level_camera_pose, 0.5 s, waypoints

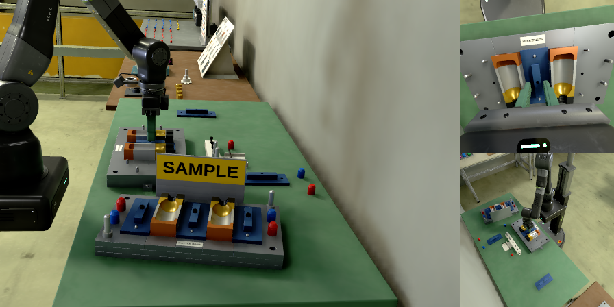R -190 475 1296, 0 100 0, -10 0 100, 26. Base. Camera 1412, 2 37 93, 100 -6 0
R453619574500600500490500600026 B500500500

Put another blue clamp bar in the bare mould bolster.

R473610568500600501565499576036
